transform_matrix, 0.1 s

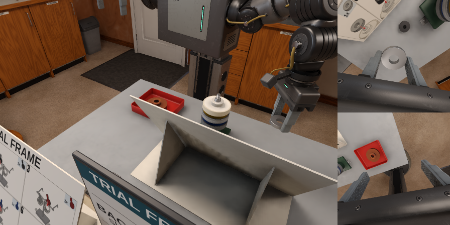R 455 -77 370, 0 0 -100, 0 -100 0, 110. L 396 519 178, 0 0 -100, -75 -66 0, 49. Camera 921 571 553, -59 -50 -63, -65 76 1
right matrix: 1.000 0.000 -0.001 0.455 0.000 -1.000 -0.001 -0.077 -0.001 0.001 -1.000 0.370; gripper: 0.110
left matrix: 0.663 -0.749 0.005 0.396 -0.749 -0.663 0.001 0.519 0.002 -0.004 -1.000 0.178; gripper: 0.049

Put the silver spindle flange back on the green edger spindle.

right matrix: 1.000 0.000 0.000 0.455 0.000 -1.000 0.000 -0.078 0.000 0.000 -1.000 0.370
left matrix: 0.772 -0.636 -0.004 0.396 -0.636 -0.772 -0.002 0.497 -0.002 0.004 -1.000 0.193; gripper: 0.039
